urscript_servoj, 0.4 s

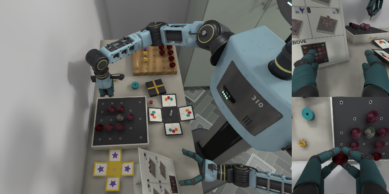R joints 34 58 -32 95 65 -99 -49, 469 -375 912, -1 1 -100, 34 94 1, 2, tips 19 -7 128, 19 11 130, -19 6 128, -19 -12 130. L joints -47 30 -30 117 -146 -14 -125, 275 63 815, 80 -54 -26, -56 -83 0, 112, tips 19 66 131, 19 -66 131, -19 -66 131, -19 66 131. Torso joints 731. Base. Camera 483 142 1642, -20 -49 -85, -92 39 -1
servoj([0.5932, 1.0109, -0.5537, 1.6570, 1.1371, -1.7209, -0.8539]) # right
rq_move(250) # right
set_thumb([0.019, -0.007, 0.128]) # right
set_index([0.019, 0.011, 0.130]) # right
set_middle([-0.019, 0.006, 0.128]) # right
set_ring([-0.019, -0.012, 0.130]) # right
servoj([-0.8152, 0.5261, -0.5179, 2.0440, -2.5478, -0.2425, -2.1777]) # left
rq_move(0) # left
set_thumb([0.019, 0.066, 0.131]) # left
set_index([0.019, -0.066, 0.131]) # left
set_middle([-0.019, -0.066, 0.131]) # left
set_ring([-0.019, 0.066, 0.131]) # left
set_torso([0.731])
set_base([0.000, 0.000, 0.0000])

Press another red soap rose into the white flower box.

servoj([0.7737, 0.7654, -0.6732, 1.3762, 0.9804, -1.7039, -0.9109]) # right
rq_move(255) # right
set_thumb([0.019, -0.006, 0.128]) # right
set_index([0.019, 0.002, 0.125]) # right
set_middle([-0.019, 0.003, 0.127]) # right
set_ring([-0.019, -0.001, 0.126]) # right
servoj([-0.8145, 0.5283, -0.5199, 2.0430, -2.5484, -0.2460, -2.1765]) # left
set_base([0.000, 0.000, 0.0002])
